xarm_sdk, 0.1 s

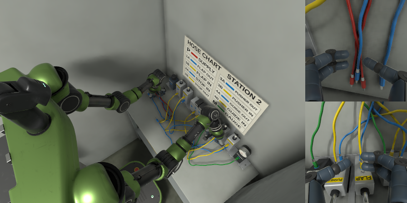R 648 -172 149, 4 0 -100, 0 100 0, 18, tips 0 -18 130, 12 16 131, -12 17 131. L 601 351 22, 24 -5 -97, -95 19 -24, 25, tips 0 22 129, 12 -21 131, -12 -21 131. Base. Camera 212 -380 1277, 22 48 -85, 83 -54 -10
right.set_servo_cartesian([648.0, -172.1, 149.2, 180.0, 2.0, 180.0])
right.set_gripper_position(119)
right.move_thumb(0.0, -18.2, 129.9)
right.move_index(11.5, 16.4, 130.5)
right.move_middle(-11.5, 16.6, 130.6)
left.set_servo_cartesian([600.5, 351.0, 22.4, -166.1, -0.1, -101.0])
left.set_gripper_position(170)
left.move_thumb(0.0, 21.5, 129.3)
left.move_index(11.5, -20.9, 130.8)
left.move_middle(-11.5, -20.7, 130.9)
base.move(0.0, 0.0, 0.0)

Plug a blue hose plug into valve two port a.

right.set_servo_cartesian([647.6, -172.2, 149.5, 180.0, 2.0, 180.0])
right.set_gripper_position(117)
right.move_thumb(0.0, -18.7, 129.9)
right.move_index(11.5, 16.8, 131.0)
right.move_middle(-11.5, 16.3, 130.4)
left.set_servo_cartesian([593.6, 353.1, 23.2, -167.3, -0.1, -100.5])
left.set_gripper_position(133)
left.move_thumb(0.0, 19.5, 128.3)
left.move_index(11.5, -18.9, 129.8)
left.move_middle(-11.5, -18.7, 129.9)
